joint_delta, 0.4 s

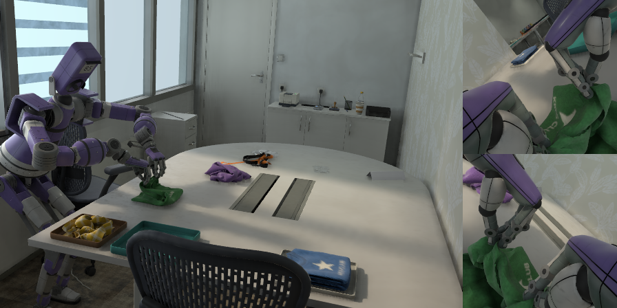R joints 99 45 -79 113 38 -51 47, 561 -45 93, 20 13 -97, 82 52 24, 0, tips 15 50 122, 27 49 125, 4 46 125, -13 47 121. L joints 111 47 -93 112 38 -44 54, 569 61 92, 21 -13 -97, -82 51 -24, 0, tips 14 -37 125, 19 -51 126, 4 -48 125, -12 -47 122. Torso joints 331. Base. Camera 1510 -1872 782, -28 93 -26, 95 30 6

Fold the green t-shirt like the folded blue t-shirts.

R503493500483507507491500t503516492i492487494m500493497r500500500 L503493499483509508491501t504473489i500518493m501506497r500500500 B492500500
